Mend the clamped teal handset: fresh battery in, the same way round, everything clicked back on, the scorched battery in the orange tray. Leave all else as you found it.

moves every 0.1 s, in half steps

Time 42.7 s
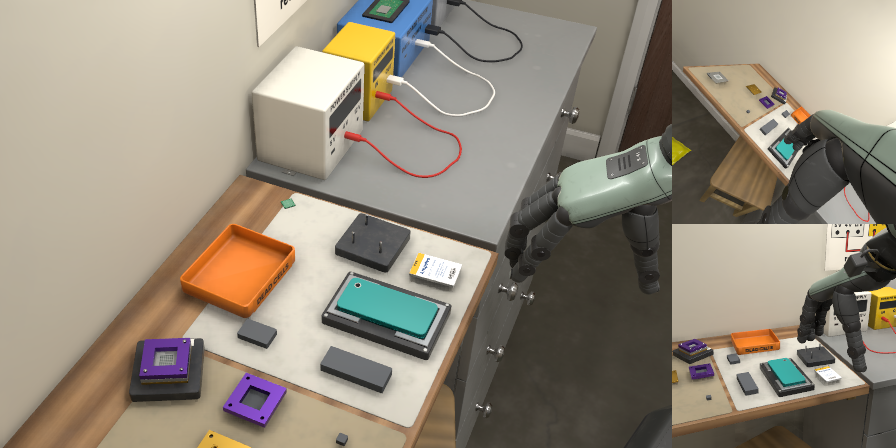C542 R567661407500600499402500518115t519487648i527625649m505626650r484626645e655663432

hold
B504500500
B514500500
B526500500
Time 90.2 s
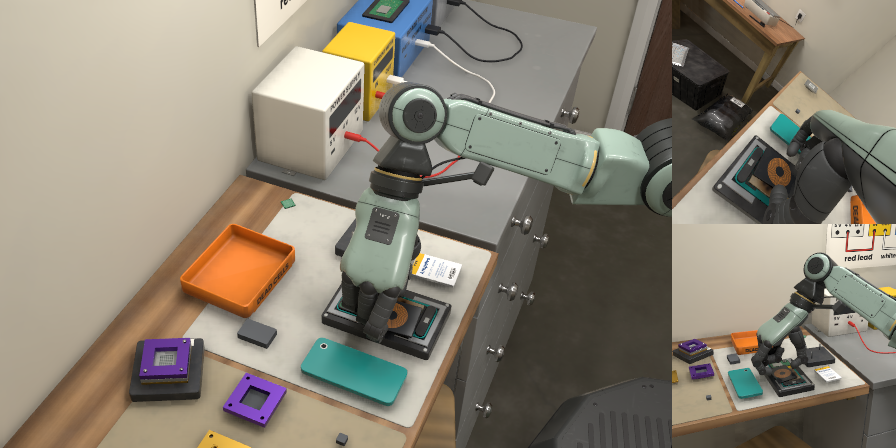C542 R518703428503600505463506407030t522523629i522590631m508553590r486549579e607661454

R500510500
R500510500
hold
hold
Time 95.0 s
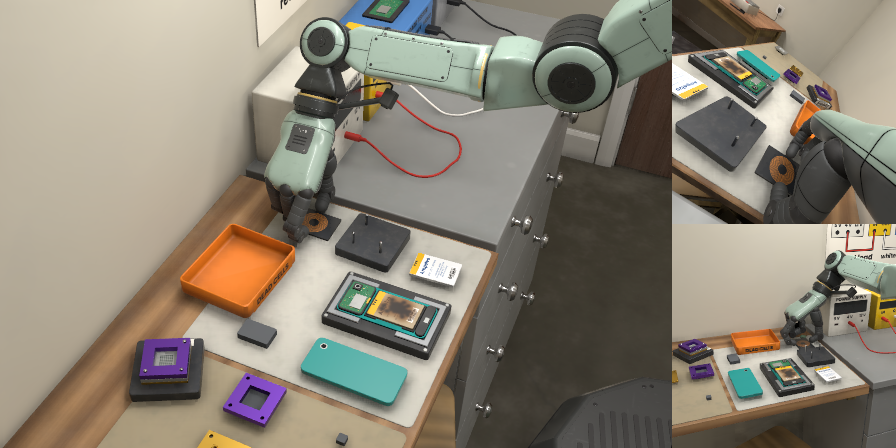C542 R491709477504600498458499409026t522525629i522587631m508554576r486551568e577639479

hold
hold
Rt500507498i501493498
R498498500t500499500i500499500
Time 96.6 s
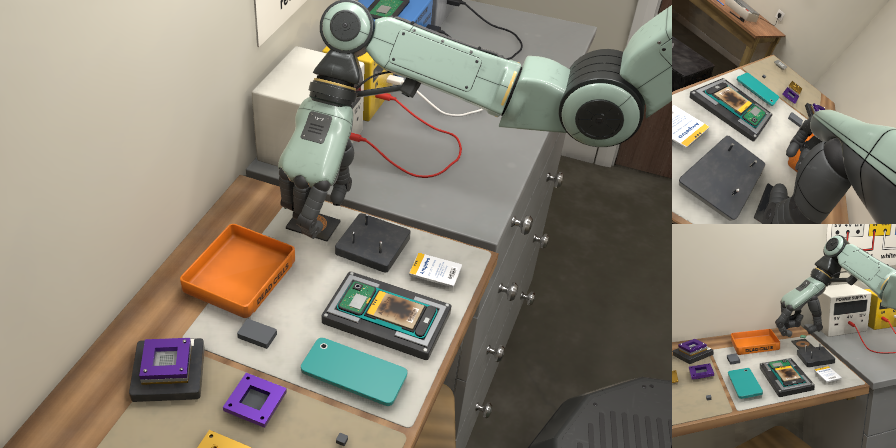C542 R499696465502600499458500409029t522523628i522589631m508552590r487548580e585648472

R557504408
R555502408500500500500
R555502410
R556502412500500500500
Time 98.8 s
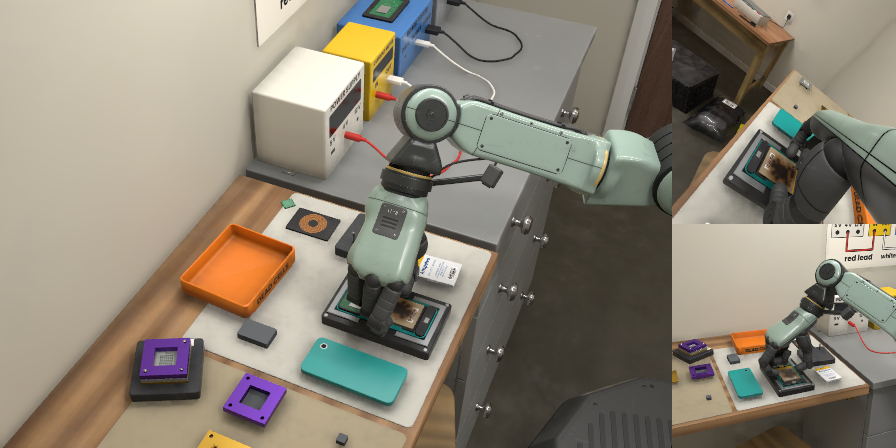C542 R520704431501600500457501410025t522525629i522586631m508553590r487548580e612663455

Rt500504500i501495500
Rt500503500
Rt500505498i501493497m500500498r500500498
Rt501512495i502487494m500499496r500500496
Rt501517494i503483492
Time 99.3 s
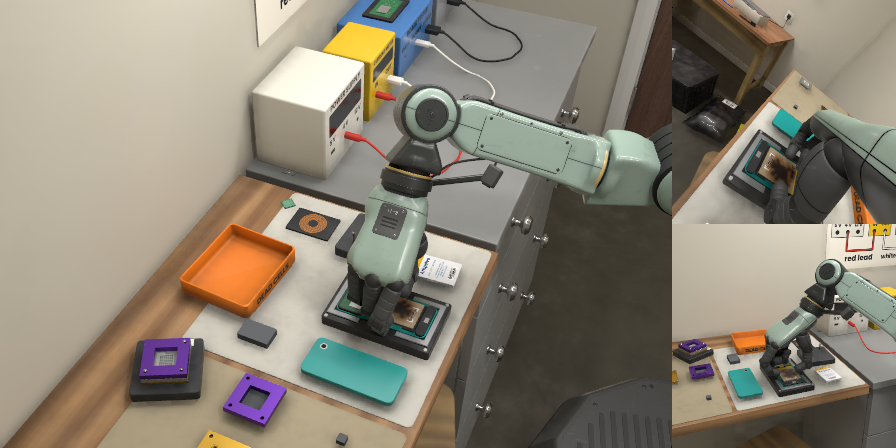C542 R520704431501600500457501410022t523527629i523584631m508552587r487548577e612663455

Rt501516495i503484493m500500496r500500496
Ri503483493m500500496r500500497
Ri502484493m500500496r500500497
Rt501515495i502485494m500500496r500501497
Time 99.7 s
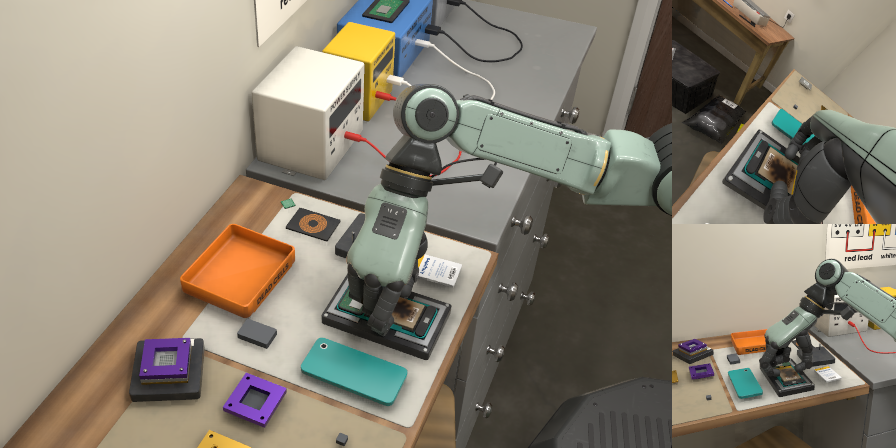C542 R520704431501600500457501410022t523527629i523584631m508552582r487548573e612663455

Rm500500496r500501497
Rt501514495m500500496r500501497
R500500502i502486494m500501497r500501497
R500498500
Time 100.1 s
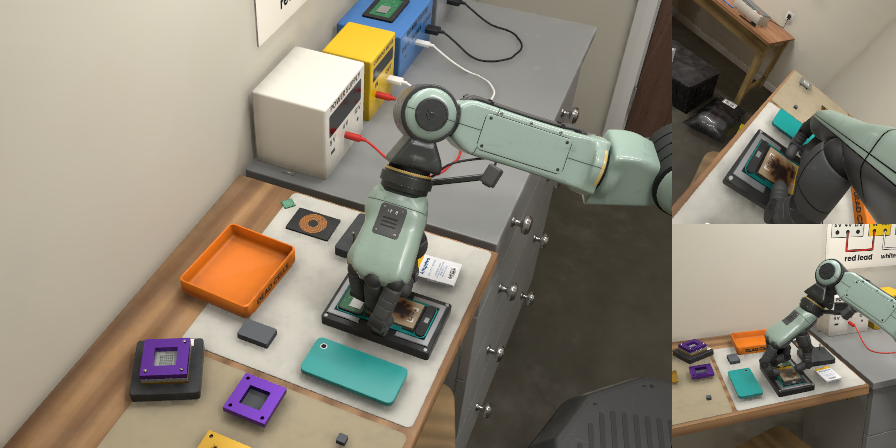C542 R520704431501600500457501410022t523527629i523584631m508553577r487550569e612663455

R500496500m500501498r500501498
R500492500m500501499r500502499
R500488500t501513495m500501499
R500486500
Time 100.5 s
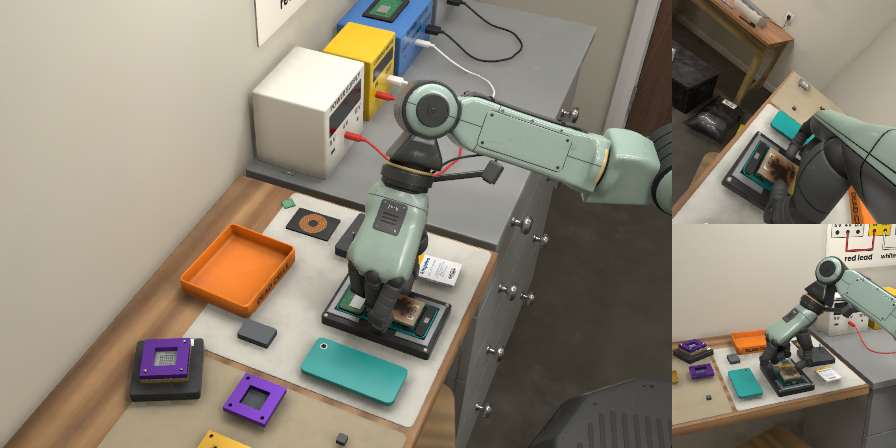C542 R520702431501600500457501410023t523527629i522584631m508554576r486552568e611663455

R500484500
R498486498
hold
R500498500
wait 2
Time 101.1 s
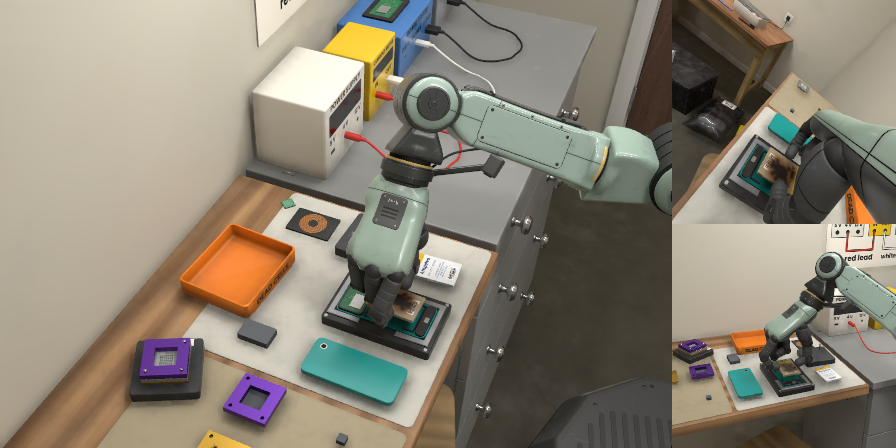C542 R520700431501600500457501410023t523527629i522584631m508554576r486552568e611663455

R479498510500508500500
R458496517500516500500
R439494525500524500500
R428496530500530500500
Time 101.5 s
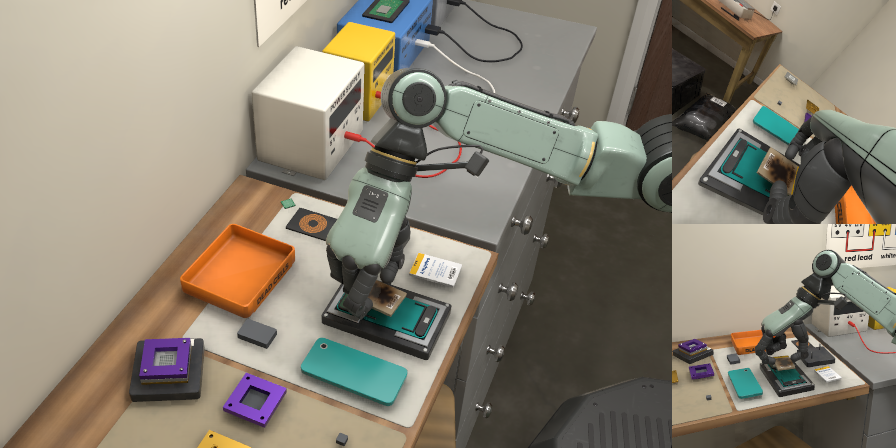C542 R511700434502600500447501415023t523527629i522584631m508554576r486552568e606661456

R422496529500534500500
R420498529500534502500
R420500531500534502500
R420500533502536502500
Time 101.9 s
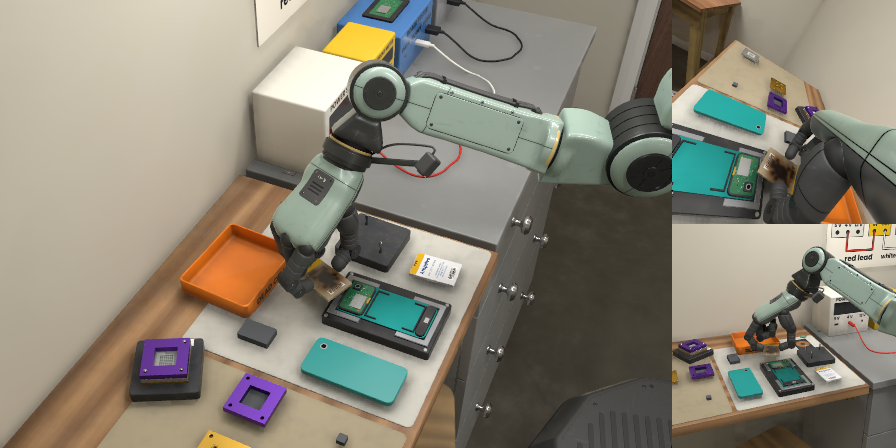C542 R493699441502600499427501431023t523527629i522584631m508554576r486552568e596656458

R422498531502536502500
R426498530502534502500
R426500532502534502500
R428502530502532504500
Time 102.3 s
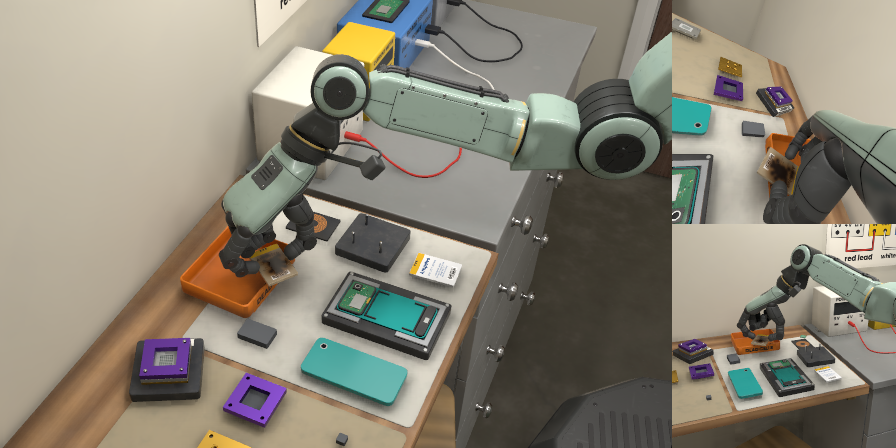C542 R476699448502600499412502453023t523527629i522584631m508554576r486552568e585649459

R439502525502528504500
R456504517502520502500
R477502507502510502500
hold
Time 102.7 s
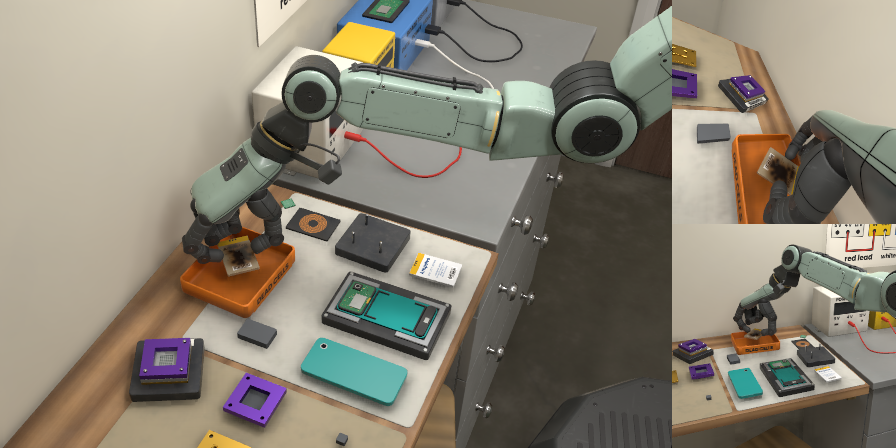C542 R466700452502600499406501467023t523527629i522584631m508554576r486552568e578644459

Rt499513496
hold
R500502500
R500516496500502500500
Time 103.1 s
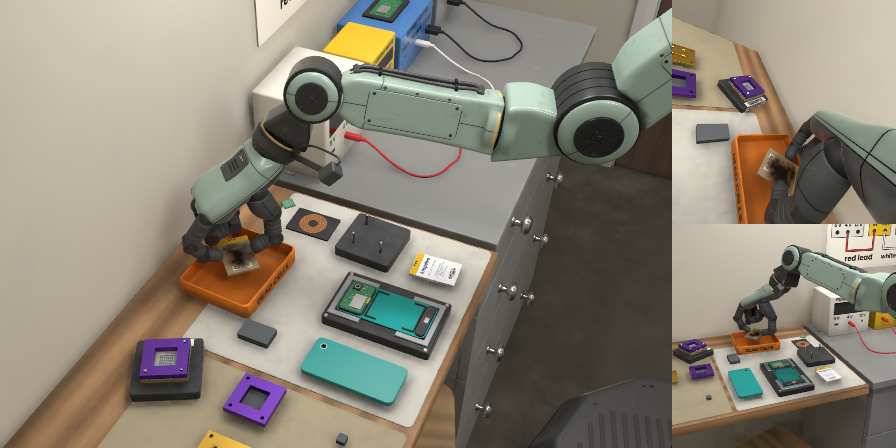C542 R466700452501600499406500467023t522527630i522584631m508554576r486552568e579645459

R501528492
R501528492
R500522496
R502516500
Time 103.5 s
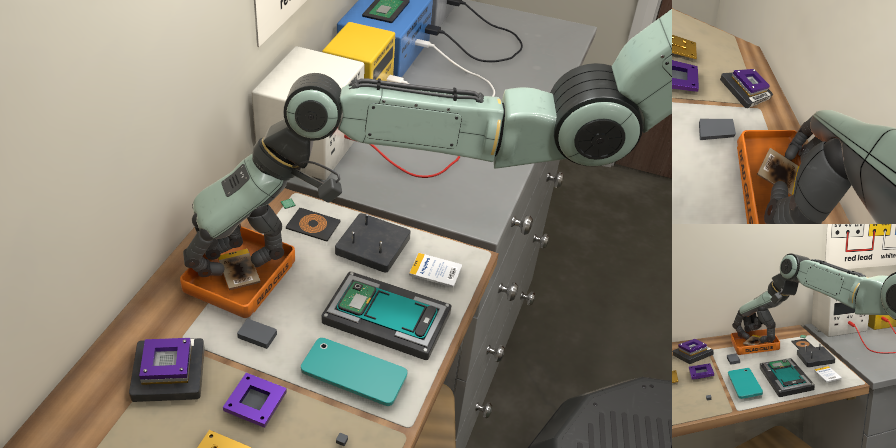C542 R466706451501600499405501468023t522527630i522584631m508554576r486552568e579645459

R502512500
R500506500
hold
hold
Rt500506498i501493498
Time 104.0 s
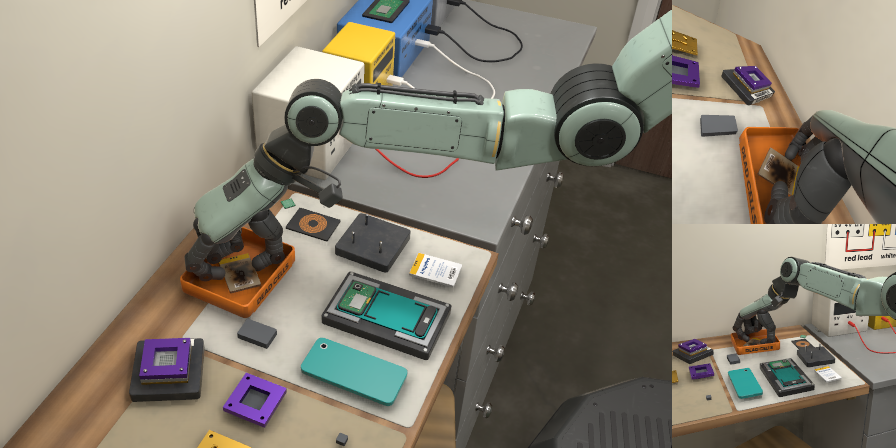C542 R466708451501600499405501468023t522527630i522584631m508554576r486552568e579645459

Rt501500500i500499500
Rt500499500i500501500
hold
Rt500498500i500502500
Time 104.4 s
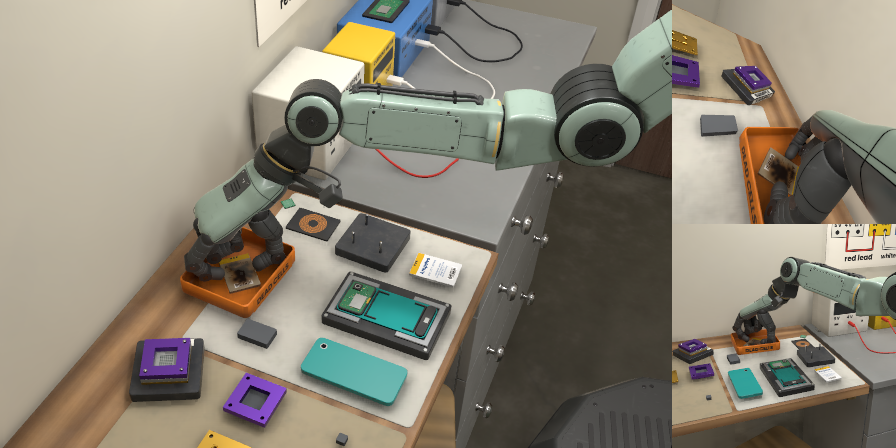C542 R466708451501600499405501468024t522526630i522584631m508554576r486552568e579645459

Rt500496500i500505500m500499506r500498505
R500500500t500498499m500498509r500499506
Rm500498509r500499506
Ri500500499m500500507r500499506
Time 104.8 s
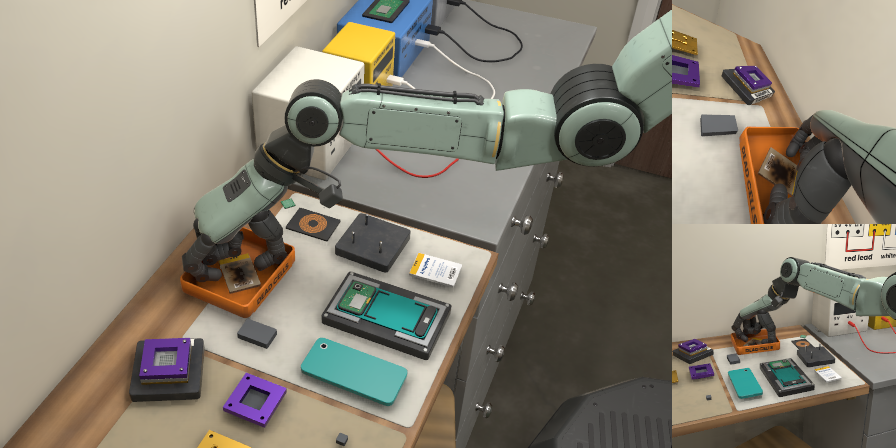C542 R466708451501600499405500468028t522524629i522589631m508552585r487550574e579645459

Rm500501505r500498505
Rr500498504
hold
Rm500500501
Rr500500501
R500494500
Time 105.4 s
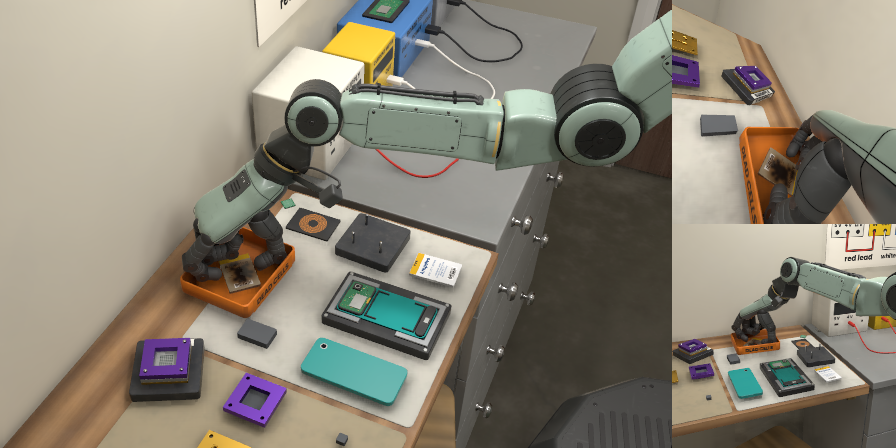C542 R466708451501600499405500468028t522524629i522588630m508553590r487548579e579645459

R500482500
R502468500
R504456498500496500500
R524458499500486500500
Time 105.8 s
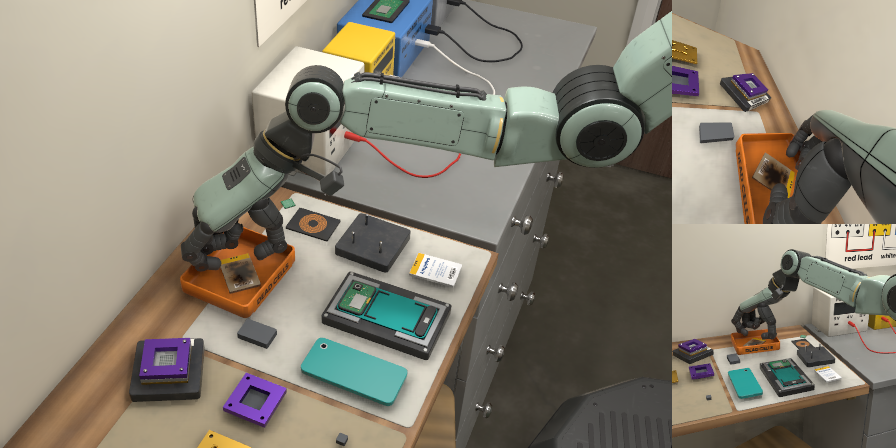C542 R467701451500600499406500466028t522524629i522588630m508553590r487548580e580645459

R558470501498476500500
R588486504498470498500
R602496506500466498500
R608502502500464498500
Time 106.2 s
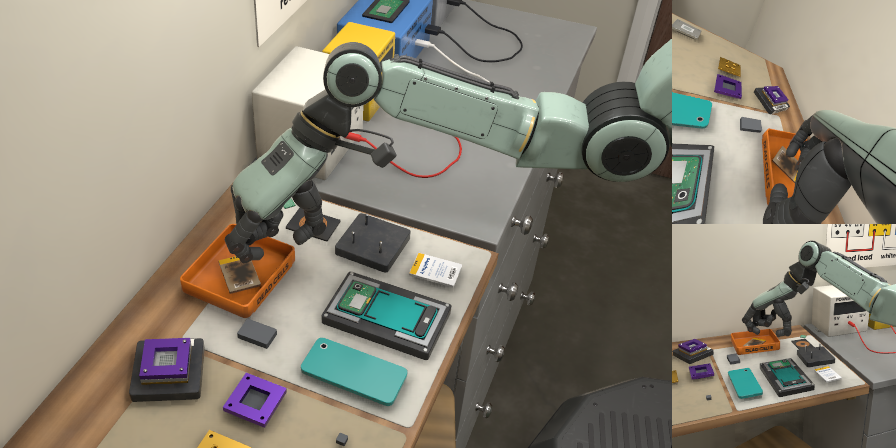C542 R484697451500600499415499447028t522524629i522588630m508553590r487548580e592653460

R611502500500464498500
R609500498498464496500
R611500498498464496500
R611500500500464496500
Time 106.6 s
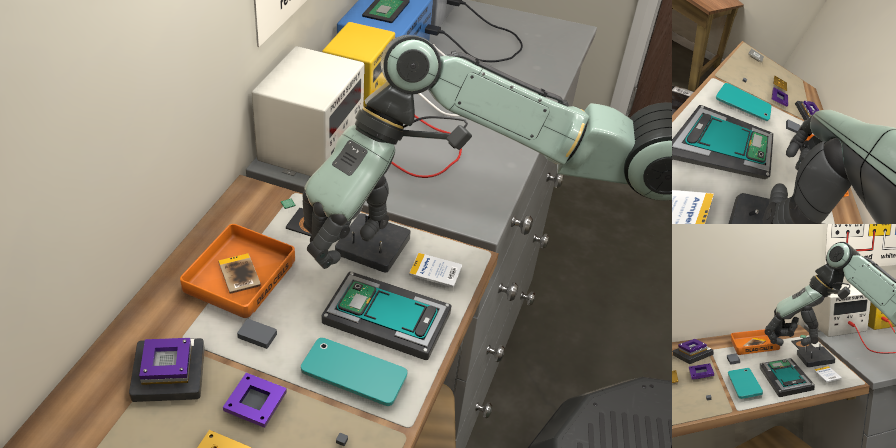C542 R508696451500600500432499426028t522524629i522588630m508553590r487548580e607661461

R610502502500464496500
R602508504498466496500
R590516504498468496500
R564526503500474496500
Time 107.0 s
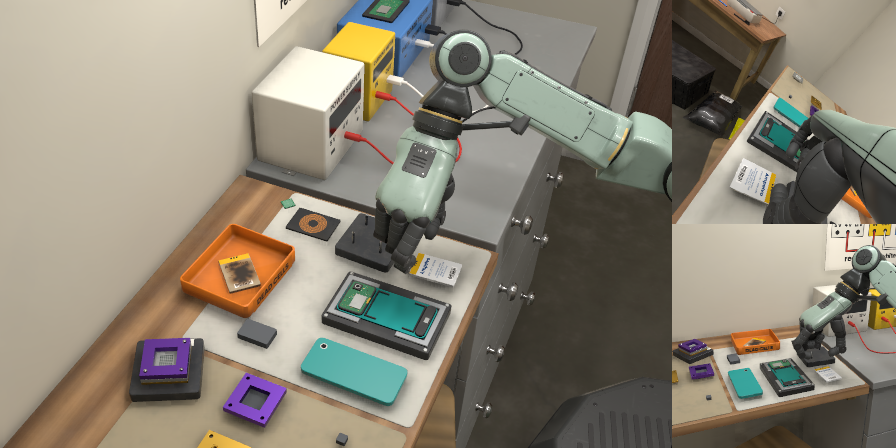C542 R531698451500600500453500412028t522524629i522588630m508553590r487548580e620665459

R530538503500482496500
R510536503498488496500
R502518500
hold
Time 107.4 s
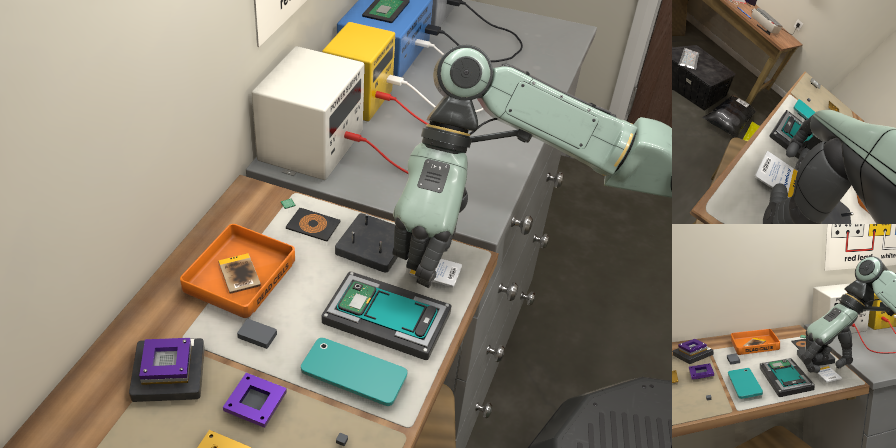C542 R535704452502600499462500408028t522524629i522588630m508553590r487548580e622665459

hold
hold
R500508502502500502500t500499500i499501500
R500516502
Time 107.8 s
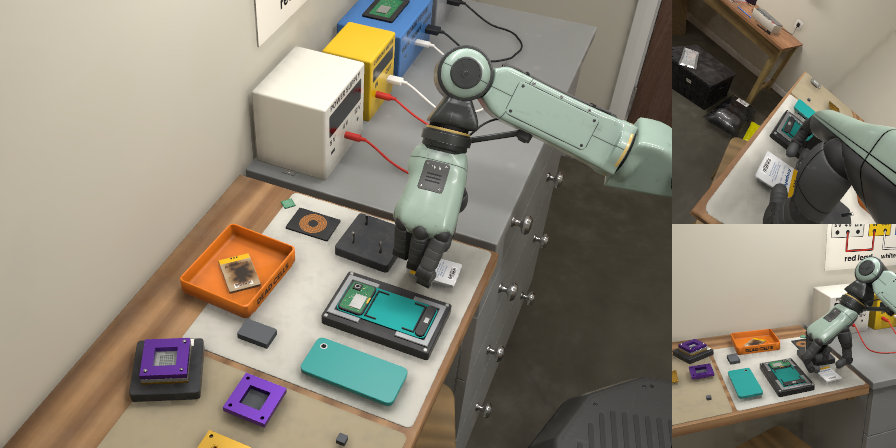C542 R535704452501600500462500408028t522523629i522589630m508553590r487548580e622665459

R500516500
R500512500
R500508500
hold
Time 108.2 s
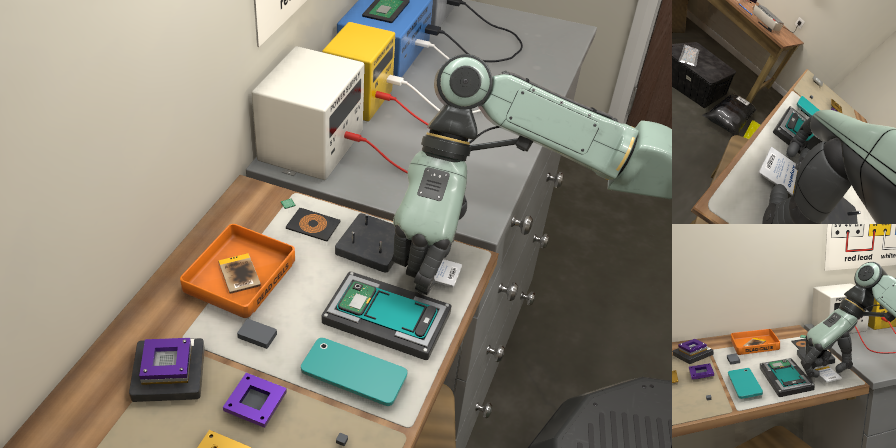C542 R535707452501600500462500408029t522523629i522589630m508553590r487548580e623666459

hold
hold
Rt500503500i500497500
Rt500505500i500495500
Rt500504500
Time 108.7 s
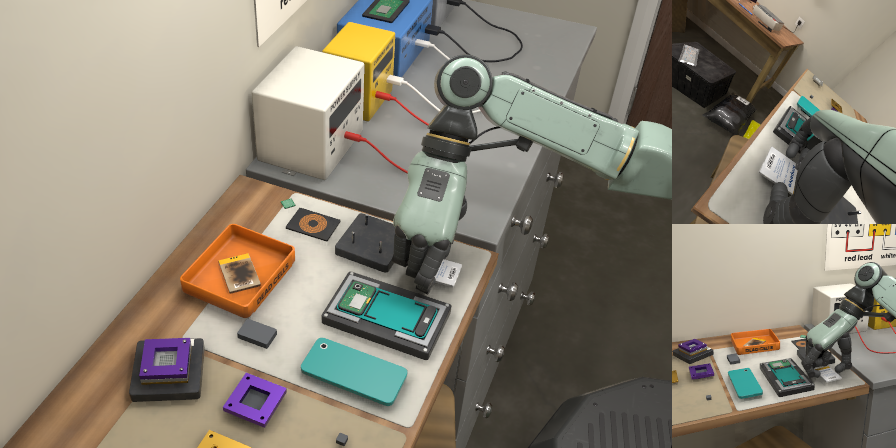C542 R535707452501600500462500408024t522526629i522586630m508553590r487548580e623666459

Rt500504500i500495500
Rt500503500i500496500
Rt501505498i501494498m500500498r500500498
Rt501512496i502488495m500499496r500500496
Rt501518493i503483492
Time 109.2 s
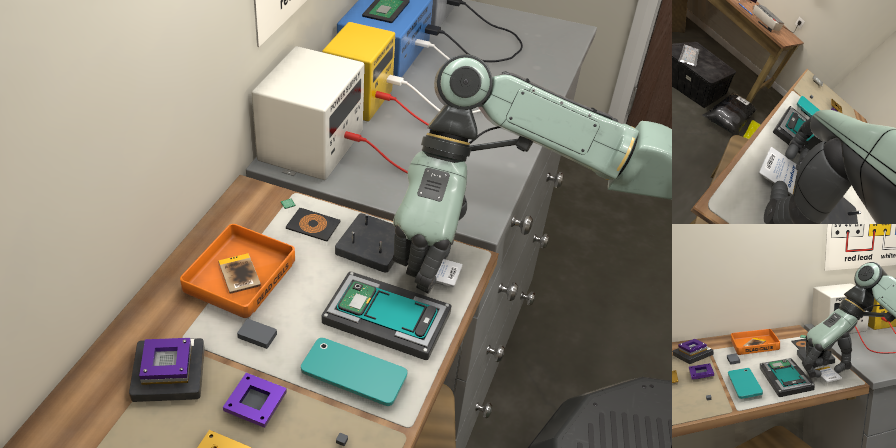C542 R535707452501600500462500408022t522527629i523584630m508552587r487548577e623666459

Rt501517494i503484493m500500496r500500496
Rt501518494i503483493m500500496r500500497
Rm500500496r500500497
Rt501517494m500500496r500501497
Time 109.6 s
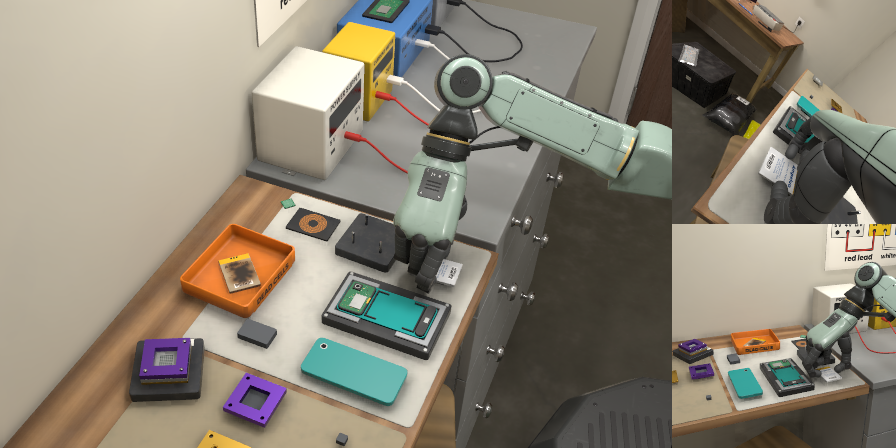C542 R535707452501600500462500408022t522527629i523584630m508552582r487548573e623666459

Ri502484493m500500496r500501497
R500500500t501516494i502484494m500500496r500501497
R498496500i503485494r500501497
R498494500m500501498
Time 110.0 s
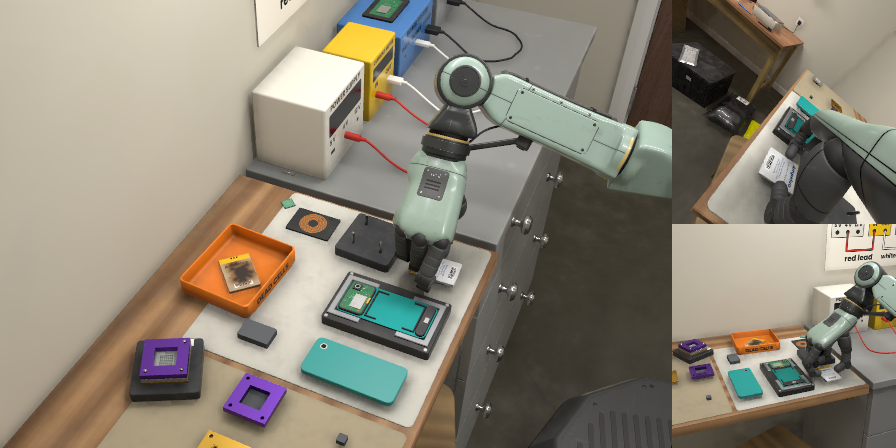C542 R535707452501600500462501408022t522527629i523584631m508552577r487550569e622666459

R498490498t501515495r500501498
R500486498i502485494m500502498r500502499
R500482500
R500482500
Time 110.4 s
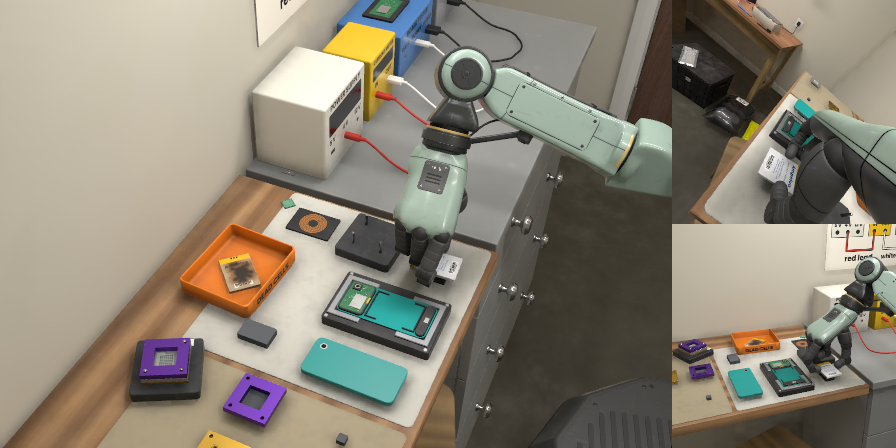C542 R535704452501600500462500408023t522527629i523584631m508554575r487552568e622665459

R500484500
R500488500
R500494500
hold
Rt501514495i502486495
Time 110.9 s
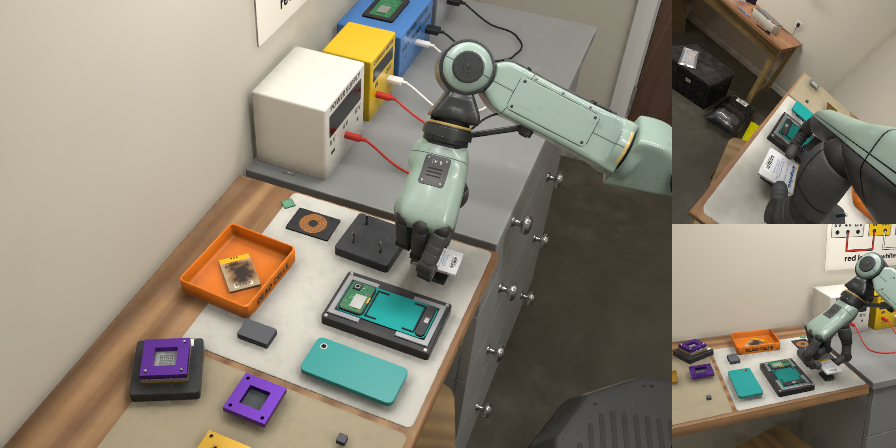C542 R535702452501600500462500408023t522527629i523584631m508555575r487552568e621665459

hold
R495498491
R483496476500502498500
R471496458500504498500
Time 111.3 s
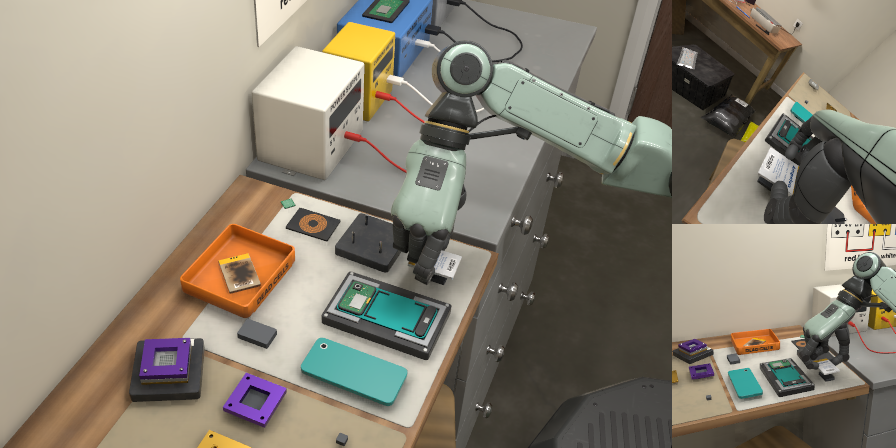C542 R533701449501600500461501408023t522527629i523584631m508555575r487552568e620665459

R462498445500504498500
R459500439498504498500
R457498437498506498500
R464502448
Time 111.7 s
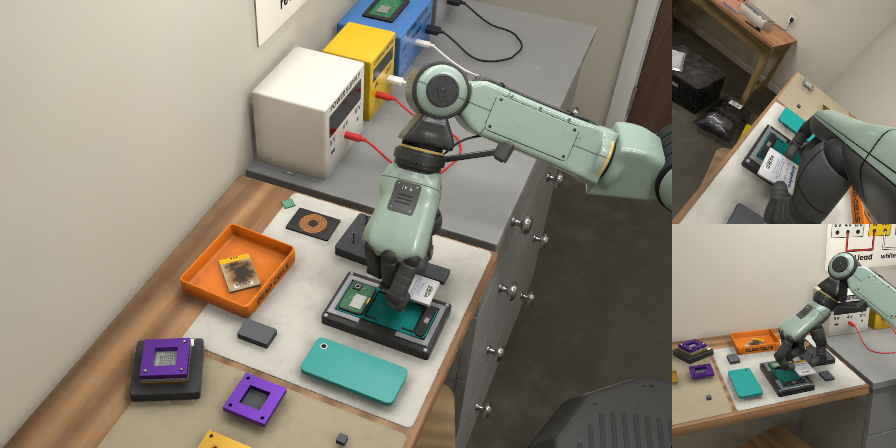C542 R524701436504600500458502409023t522527629i523584631m508555575r487552568e613663457

R474508463498502500500
R486510478498502500500
hold
R498500500
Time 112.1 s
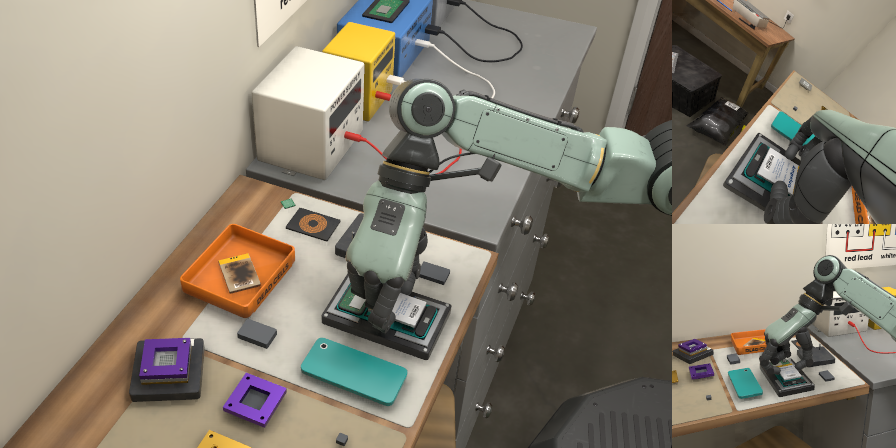C542 R520703431505600500457502410023t522527629i523584631m508555575r487552568e610662455

hold
hold
R498504502498500498500
R496506502496500496500
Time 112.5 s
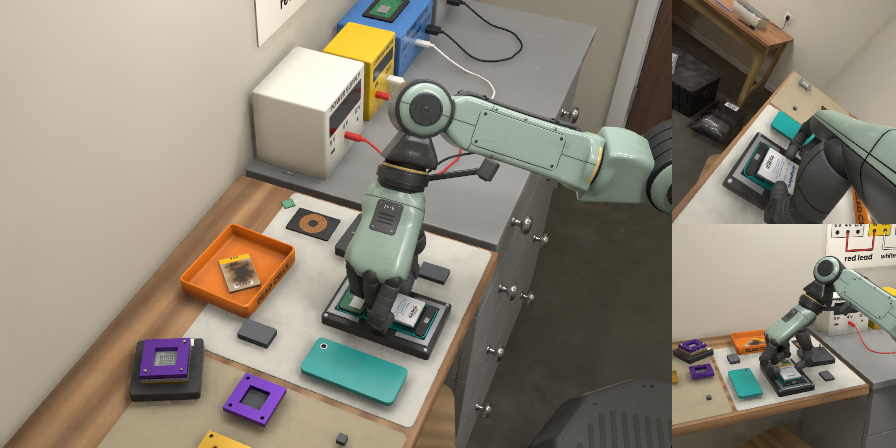C542 R520703431506600498457501410023t522527629i523584631m508555575r487552568e610662455

R496506502
R498506502
R500506500
R500504500
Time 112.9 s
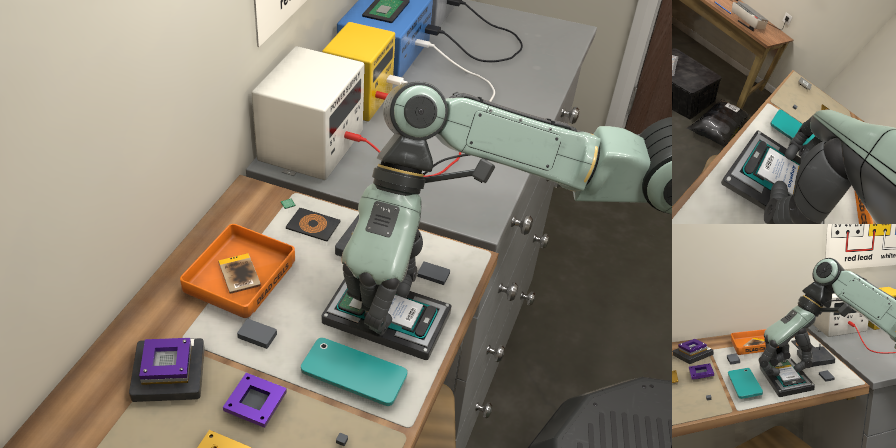C542 R519704431506600498457501410023t522527629i523584631m508555575r487552568e609662456

R500506500
R500508500
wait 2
R500506500
R500504500
R502502498
R504504498
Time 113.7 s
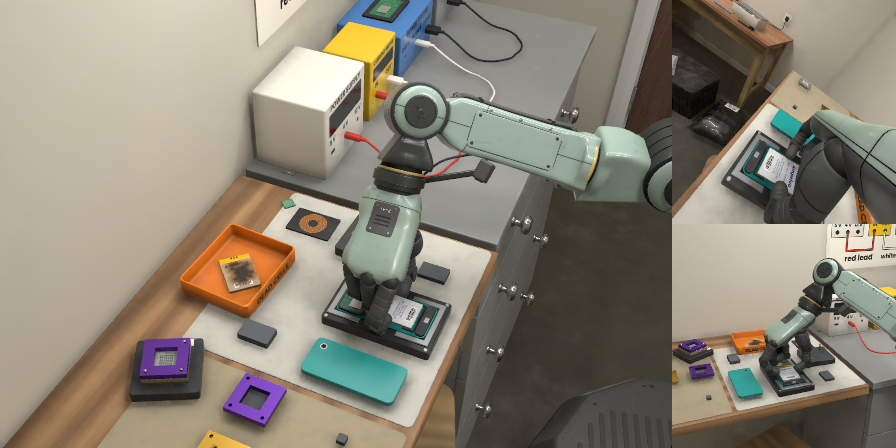C542 R519704431506600498457501410023t523527629i523584631m508555575r487552568e609662456

hold
R502506498
hold
R500506498
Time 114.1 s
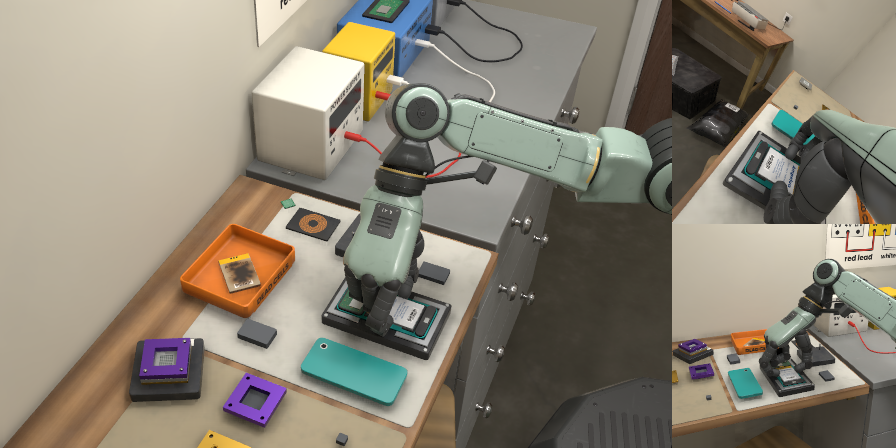C542 R520705431506600498457501410023t523527629i523584631m508555575r487552568e609662456

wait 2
Rt500507498i501493498
R500504500t501500500i500499500
Rt500499500i500501500
hold
Rt500498500i500502500
Ri500502500
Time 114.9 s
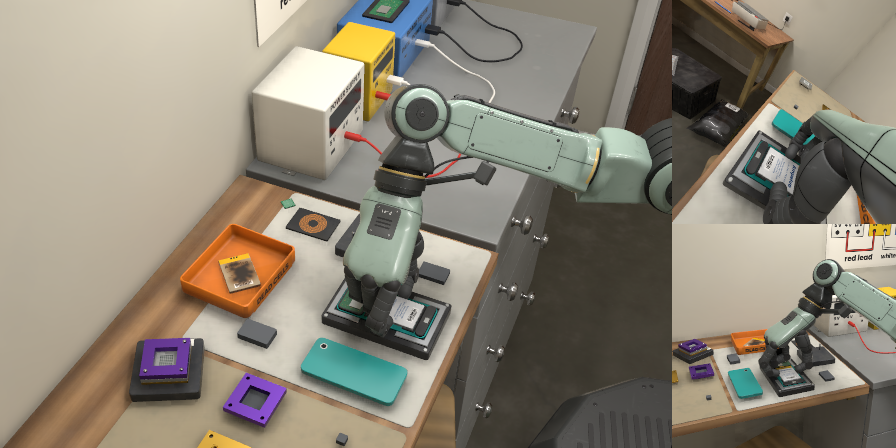C542 R520705431506600498457501410025t523525629i523584630m508555575r487552568e609662456

Rt499495501i499507500m500500501r500500501
Ri499508500m500499506r500498505
Rt499495501m500497509r500497508
Rt499496501m500498509r500497508
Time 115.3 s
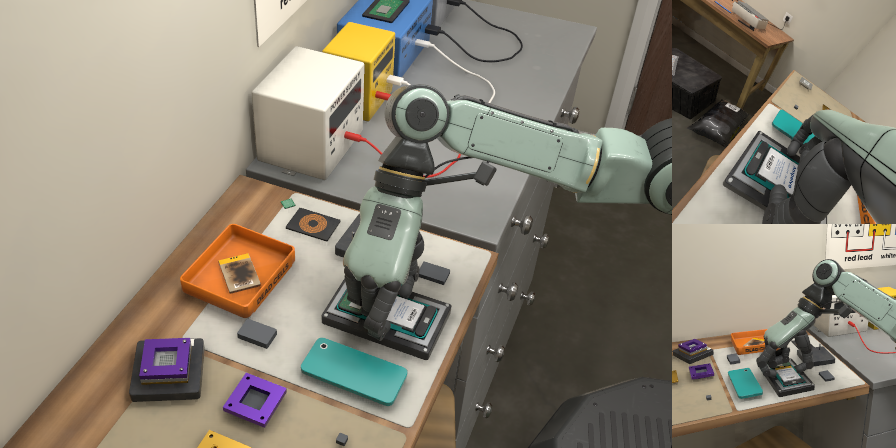C542 R520705430506600498457501410031t522522629i522592630m508552583r487549574e609662456

Ri500499500m500500507r500499506
Ri500498500m500501505r500500504
Ri500498500r500500502
Rt499498502
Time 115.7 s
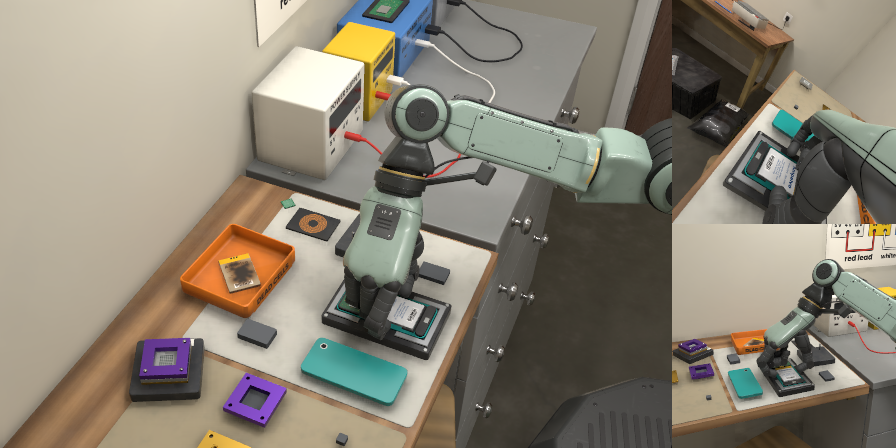C542 R520705430506600498457501410031t522521630i522591630m508553589r487549579e609662456

R500496500
R500486500
R497472506
R493458511t501502498
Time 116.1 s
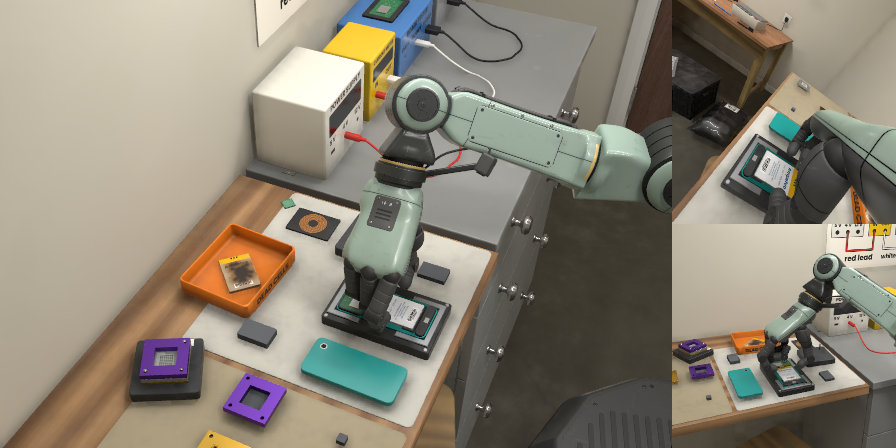C542 R519700431506600498457501410033t521520631i522590630m508553589r487549579e609662456

R480462532t501503497
R463480562500500502500m500500501
R448494583
R444500588502500502500
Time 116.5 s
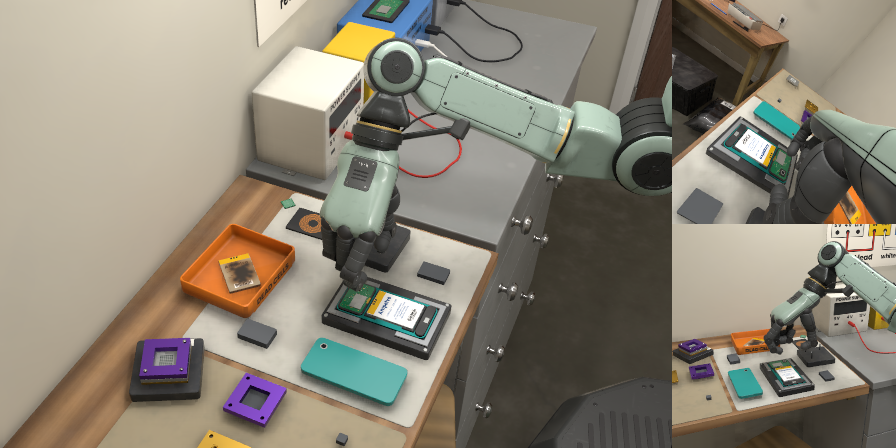C542 R510696446505600498457500410030t522523629i522590630m508553590r487549579e601658460

R443502590
R444500588502500502500
R444498588502500504500
R445498590504500504500
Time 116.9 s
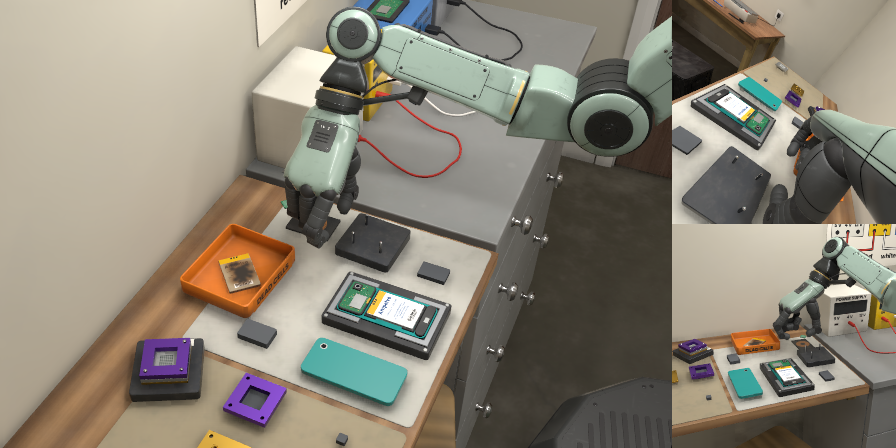C542 R498697465503600498457500410030t522523629i522590630m508553590r487549579e588650470

R453508579
R465522556
R478534534502500504500
R492540513
